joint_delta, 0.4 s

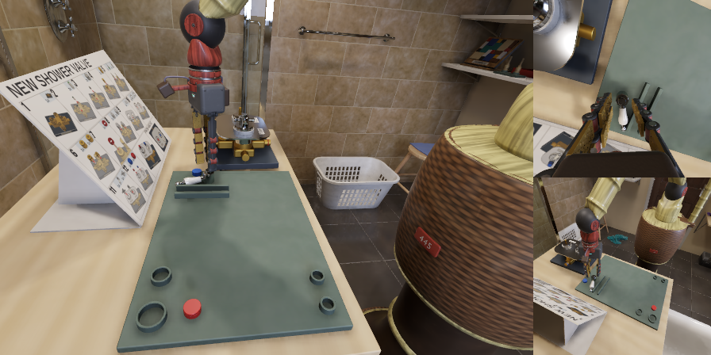R joints 25 32 32 75 0 41 137, 618 -273 75, 0 0 -100, -31 95 0, 36. Torso joints 258. Camera 631 310 372, -23 -83 -51, -97 22 8

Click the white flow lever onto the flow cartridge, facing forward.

R499505505500499485505498
